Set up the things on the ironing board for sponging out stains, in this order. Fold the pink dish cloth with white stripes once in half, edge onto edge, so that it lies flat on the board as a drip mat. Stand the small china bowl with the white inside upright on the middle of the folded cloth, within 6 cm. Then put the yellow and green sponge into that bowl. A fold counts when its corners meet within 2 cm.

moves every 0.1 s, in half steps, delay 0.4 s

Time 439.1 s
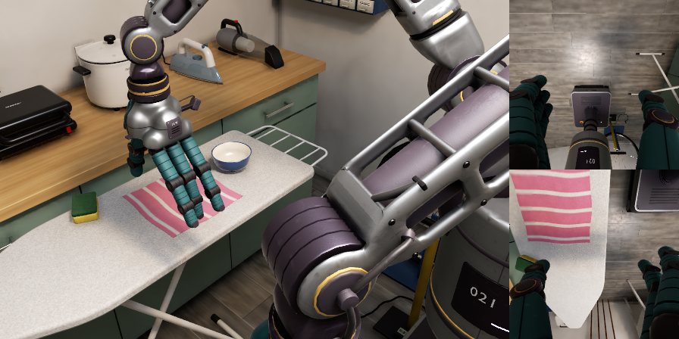C534 R448664474501600500571499430202t500381732i537651717m500616735r463651717e536510496 L515657320500600500429500570202t500620732i537383734m500383734r463383734e608518355

Li500495498r500495498
Li500481492r500481492
Li500471486r500471486
Li500469482r500469482
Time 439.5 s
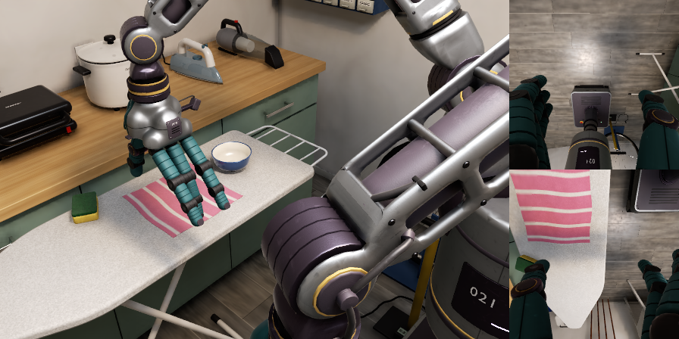C534 R448664474501600500571499430202t500380732i537663707m500616735r463663707e536510496 L515657320500600500429500570202t500620732i537383734m500383734r463383734e607518355

Li500479486r500479486
Li500481486r500481486
Li500488490r500488490
hold
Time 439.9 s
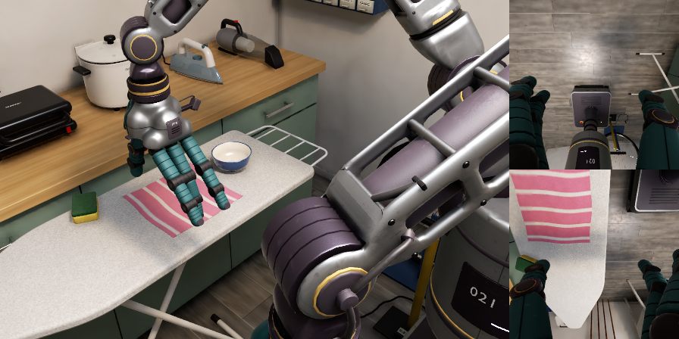C534 R448664474501600500571499430202t500381732i537664706m500616735r463664706e536510496 L515657320500600500429500570202t500620732i537360724m500383734r463360724e607518355

Rt500501500m500499500 L503498503t500498500m500502500
R499498514500510500500t500507500m500493500 L494500535501510501500t500493500m500507500
R493500531500522500500t500512500m500488500 L484504576500522503500t500489500m500512500
R489502542500528500500t500511500m500489500 L477504604499530501500t500489500m500512500
